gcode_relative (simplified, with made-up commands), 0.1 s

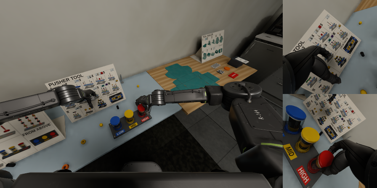R 468 -2 109, 3 0 -100, 65 76 2, 52, tips 13 6 105, 20 71 105, 5 71 105, -9 36 47, -18 35 43. L 464 295 185, 0 0 -100, -99 -17 0, 72, tips 12 3 104, 20 -81 105, 6 -81 106, -8 -34 55, -18 -33 50. Base. Head 0 50. Camera 129 1 652, 64 0 -77, 0 -100 0

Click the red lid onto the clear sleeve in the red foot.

T1 G91 G1 X0.1 Y0.0 Z2.9 A0.0 B0.0 C0.0 S37.0
T2 G91 G1 X0.0 Y0.0 Z0.0 A0.0 B0.0 C0.0 S71.9
